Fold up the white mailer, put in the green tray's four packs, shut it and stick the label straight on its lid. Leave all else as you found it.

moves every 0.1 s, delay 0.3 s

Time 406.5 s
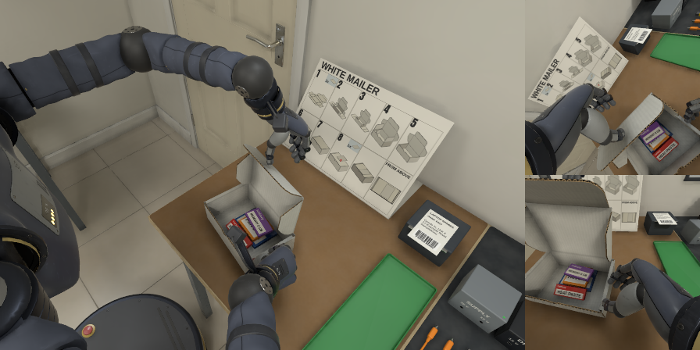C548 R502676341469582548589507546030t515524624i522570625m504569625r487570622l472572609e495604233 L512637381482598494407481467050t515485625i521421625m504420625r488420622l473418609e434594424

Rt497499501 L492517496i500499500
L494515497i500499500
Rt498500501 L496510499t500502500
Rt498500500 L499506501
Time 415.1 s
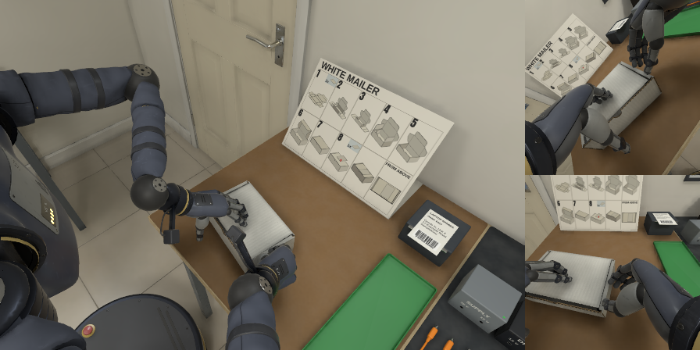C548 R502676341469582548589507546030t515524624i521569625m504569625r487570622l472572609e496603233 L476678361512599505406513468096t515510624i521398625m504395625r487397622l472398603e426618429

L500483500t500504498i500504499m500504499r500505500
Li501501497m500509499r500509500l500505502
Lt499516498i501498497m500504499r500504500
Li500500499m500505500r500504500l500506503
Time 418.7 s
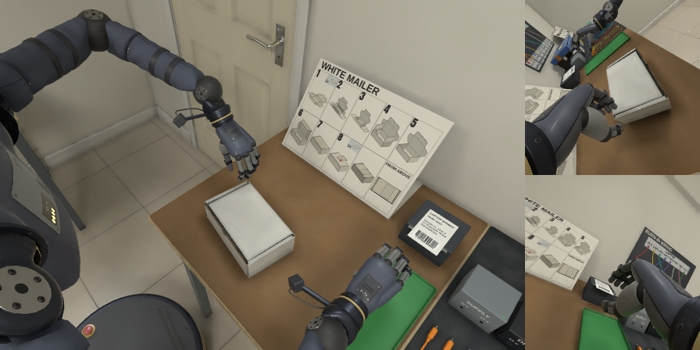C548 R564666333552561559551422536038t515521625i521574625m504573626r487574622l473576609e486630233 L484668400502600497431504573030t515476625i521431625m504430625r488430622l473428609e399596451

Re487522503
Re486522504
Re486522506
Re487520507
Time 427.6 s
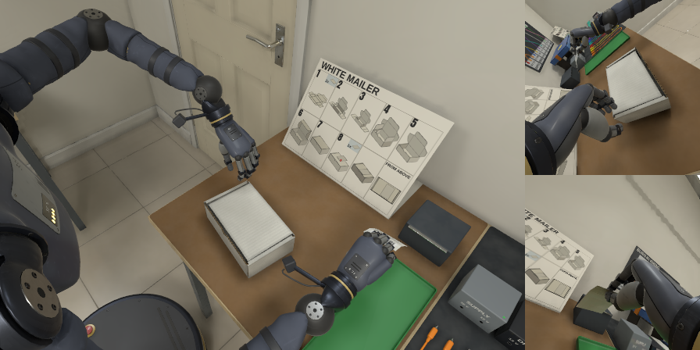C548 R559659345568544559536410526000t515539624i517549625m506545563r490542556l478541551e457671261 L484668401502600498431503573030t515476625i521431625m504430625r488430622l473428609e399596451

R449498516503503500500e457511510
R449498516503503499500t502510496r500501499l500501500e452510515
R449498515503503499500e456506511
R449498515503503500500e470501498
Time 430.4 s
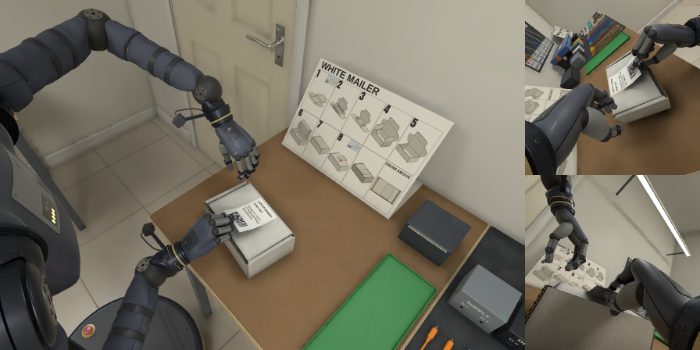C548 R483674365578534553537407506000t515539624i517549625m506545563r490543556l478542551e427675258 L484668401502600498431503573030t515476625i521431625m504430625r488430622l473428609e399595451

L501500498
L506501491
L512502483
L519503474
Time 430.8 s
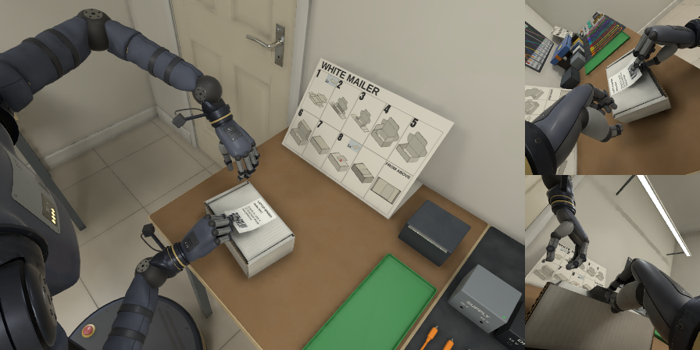C548 R483674365578534553537407506000t515539624i517549625m506545563r490543556l478542551e427675258 L484668400502600498431503573030t515476625i521431625m504430625r488430622l473428609e399595451

L524504467e533498482
L527504464e535497479
L526505465e533500478
L520508472e525505481
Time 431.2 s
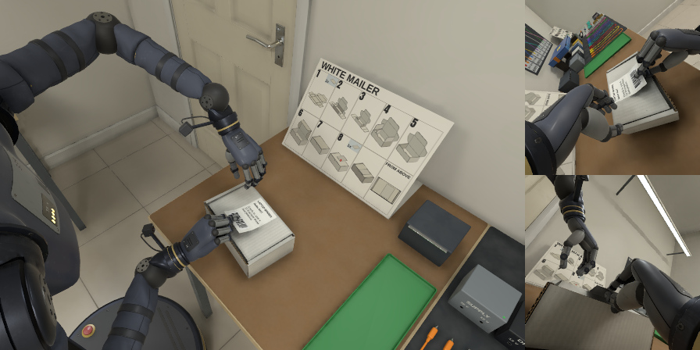C548 R483674365578535552537407506000t515539624i517550625m506545563r490543556l478542551e427675258 L491669390502600498431503573030t515476625i521431625m504430625r488430622l473428609e410596446

L514512480e520507484
L508514487e513508489
L503514492e508508493
L499504496e501502499
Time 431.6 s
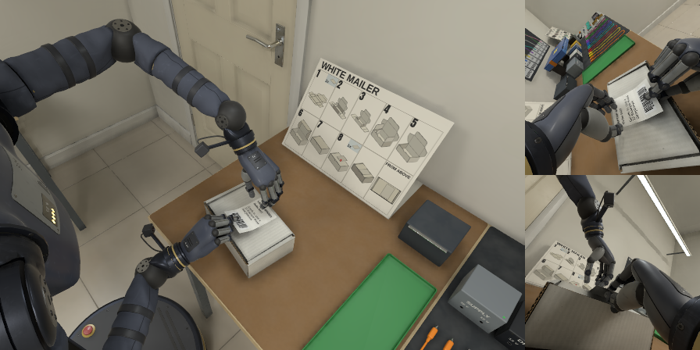C548 R483674365578535553537407506000t516539624i517549625m506545563r490543556l478542551e427675258 L500672378502600498431502573030t515476625i521431625m504430625r488430622l473428609e421597437

L496495497e498493502
L488492492e496488504
L481494488e495484504
L484501490e499491501
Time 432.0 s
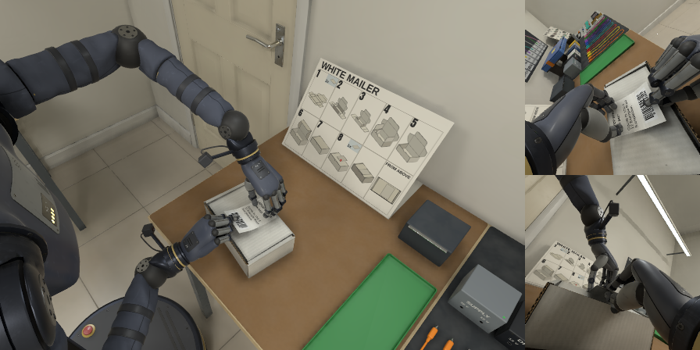C548 R483674365578535553537407506000t516539624i517550625m506545563r490543556l478542551e427676258 L500674375502600498431503573031t515476625i521431625m504430625r488430622l473428609e423597436

L493508496e500501500
L499511499e500505500
L499512499e502507499
L498510499e501506500
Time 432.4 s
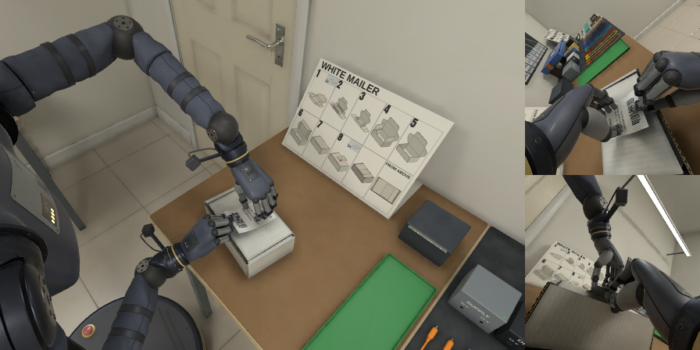C548 R483673365578534553537407506000t516539624i517549625m506545563r490543556l478542551e427675258 L495674372502600498431503573031t515476625i521431625m504430625r488430622l473428609e422594437

Le501504499
L499508500t500499500
hold
Rt502509497i501494498
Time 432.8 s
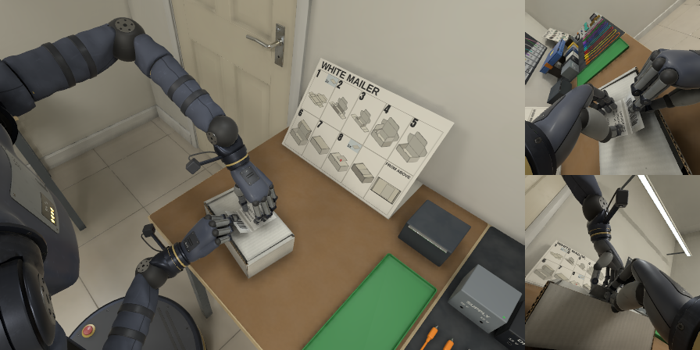C548 R484674365578535552537407506000t515538624i517549625m506545563r490543556l478542551e427675258 L494675371502600498431503573031t515476624i521431625m504430625r488430622l473428609e422594436

R500496500t501503499i501498499 Lt500498500
R500494500t500499500i500501500
R500494500t500499500i499502501
R500494501t500504499i499501500
R501490501t501503499i500503501
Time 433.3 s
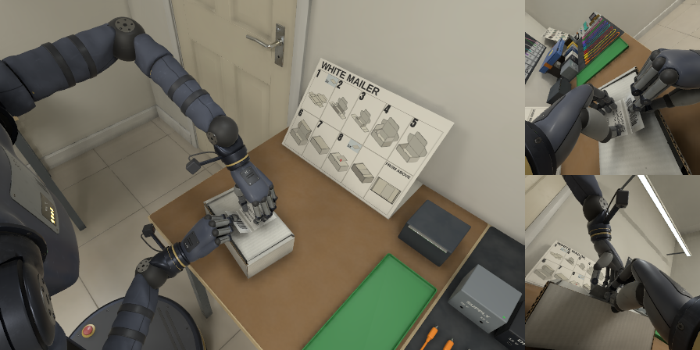C548 R484673365578535552537407506000t515536624i517548625m506545563r490543556l478542551e427675258 L494675372502600499431502573031t515476624i521431625m504430625r488430622l473428609e423594436

R501486500t501500499i499505501
R500483500t502492499i498518501m500499505r500498504l501498503
R500482497500499500500t502494498i498515500m500498507r500499504l500499503 L499508500
R505483485498494500500t503500497m500499508r500498507l500499504
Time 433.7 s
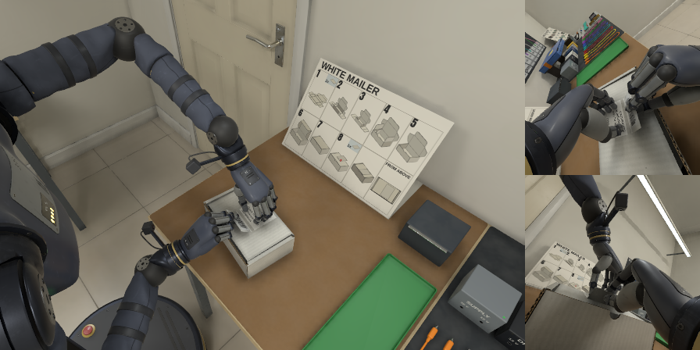C548 R484670365578535552537407506003t514529626i517550625m506545563r490543556l478542551e427675258 L494675372502600498431502573031t515476624i521431625m504430625r488430622l473428609e423594436

R511486472495487501500t503509497i500503500l500499502 Lt498497500
R518488466494484501500t499512497i500503500m500501504r500500504l501498504
R524490466494484501500i500504500m500500502r500500502 Lt494504501
R529494469493484501500t493512498m500500502r500500502l501500503 Lt494507501
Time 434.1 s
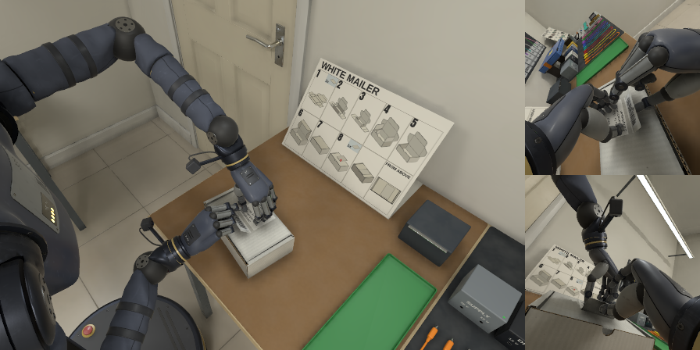C548 R486665362574536556537408511029t518510625i515565625m506543570r490541562l478541555e431672249 L494675371502600498431503573027t519473624i521431625m504430625r488430622l473428609e423594436

R532498474492483501500t495505499i500504500r500500502 Lt497505501
R535498475493483501500t494504499 Lt498504501
R534499473493483501500t495500500i499503500l500500501
R535500474493484501500t497497501 Lt498505501
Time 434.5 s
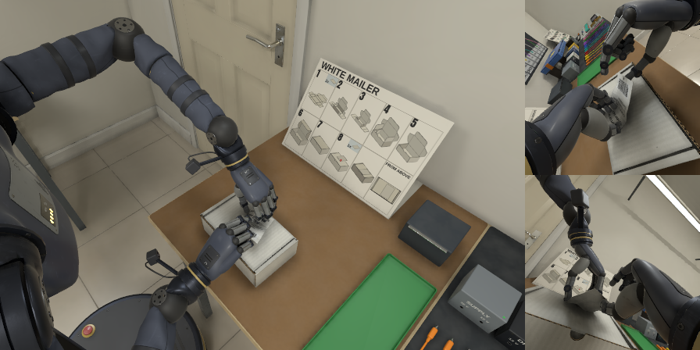C548 R495663350559543569533410528021t519520623i515569626m506543573r490540565l479539558e448657229 L495675371503600497431504573030t514474624i521429625m504430625r488430622l473428609e422595436

R535499476493485501500t498496501i500503500
R529500481494487501500t500495501 Lt499505500
R522500486495490501500t501495501
R512501492 Lt499506501
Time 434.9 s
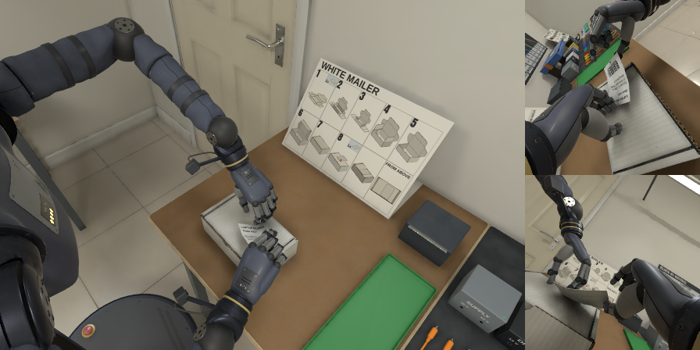C548 R507662340543550576526413542021t513521623i515572626m506543574r490541566l479539559e463639219 L494675371502600498431503573028t514474624i521430625m504430625r488430622l473428609e423594436

R504501498499498501500t502497500
Lt500501501i500501500
R501500501 Lt501496500i500503500m500502500
Rt501500500 Lt500503501i500500501m500501500
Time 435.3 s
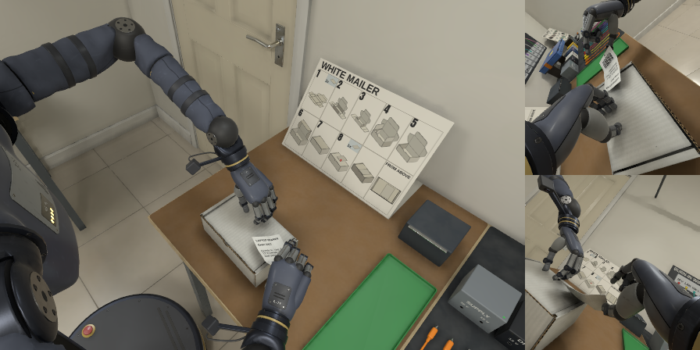C548 R515662334531555577520417552028t513516624i515575626m506543574r490541566l479539560e473622217 L495675371502600498431503573028t515474623i521431625m504430625r488430622l473428609e423594436

R501499501 L499507501t500504501i500499500m499500500
R500491502 L500501500t500505501m500499500
R499482503 L499494501t500506501
R497477504500501500500t501501501 L497484505
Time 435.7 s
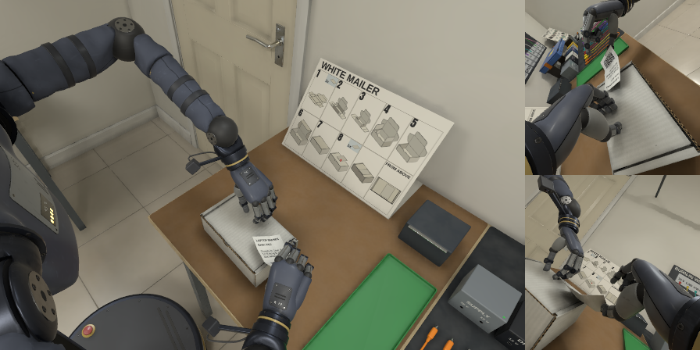C548 R515662334530556577520417552030t515514624i515575626m506543574r490541566l479539560e473622217 L494675371502600498431503573026t515472624i521432626m504432625r488430622l473428609e423594436

R493476506501503500500 L493476510499499499500t500501500
R488476509502507500500e496502498 L486482520500496499500t500499500e480484514
R485476512504512501500t500501500e494513501 L480493530500494500500t500498500e474487518
R482479515505515501500 L478499536500494500500e469493520
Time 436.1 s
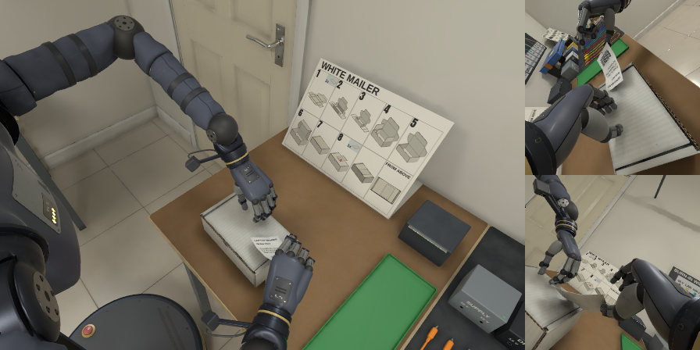C548 R515655335531556577521417552029t515515624i515575626m506543574r490541566l479539560e473618215 L494671373502600498431503573032t515478624i521431625m504431625r488430622l473428609e420591439

R479484518505516501500 L478499537499494500500e466496520
R477488520504516502500 L480499531500495501500
R476492521503515502500 L485499522500496501500
R476497522503513501500t499500500 L492500511
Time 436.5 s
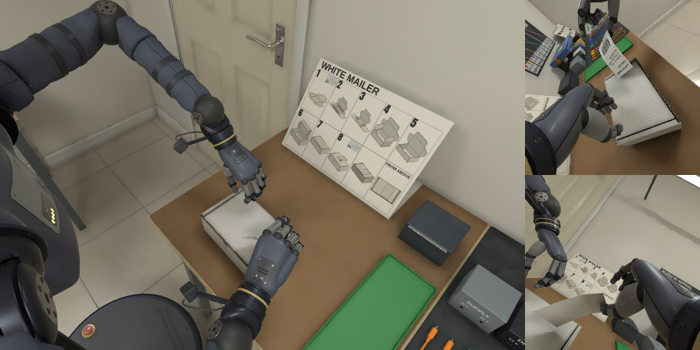C548 R510646339542552575529415543028t516516625i515575626m506543574r490541566l479539560e472624216 L487668383503600498426503568030t515476624i521431625m504431625r488430622l473428609e411588445

R476500523503512501500
R476500524503511500500
R477500523503510500500e477545546
R480500519503509501500t500499500e479534540
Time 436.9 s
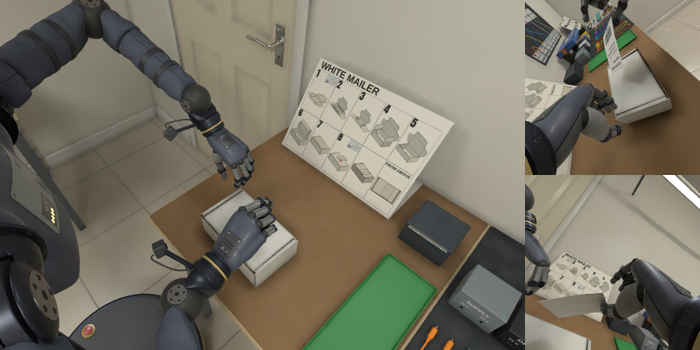C548 R500642348556549567539413531028t515516625i515575626m506543574r490541566l479539560e467646227 L480667393503600498423503563030t515476624i521431625m504431625r488430622l473428609e401587450

R485500515502507501500
R492500508 L500500500
hold
Rt500499499
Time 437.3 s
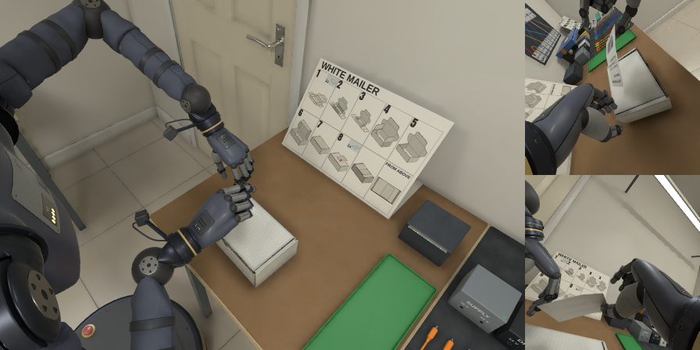C548 R490642358566547559545413520028t515516625i515575626m506543574r490541566l479539560e456667249 L480667393502600498423503563030t515476624i521431625m504431625r488430622l473428609e401587450

hold
hold
hold
hold
